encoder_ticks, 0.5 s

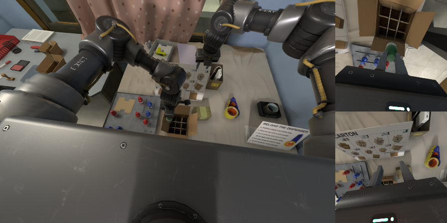R joints 95 12 -105 77 -72 -6 148, 644 -121 390, 26 0 -97, 11 -99 3, 46. L joints 85 0 -115 110 -68 -13 -72, 371 31 263, 0 0 -100, -100 1 0, 22. Torso joints 941. Base. Camera 110 8 874, 41 6 -91, 14 -99 0
3129,2190,858,2920,1234,1984,3732,46,3011,2047,741,3296,1270,1898,1225,22,941,0,0,2048

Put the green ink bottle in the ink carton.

3129,2191,858,2921,1234,1983,3733,46,2926,1939,722,3091,1298,1895,1144,0,941,0,0,2048
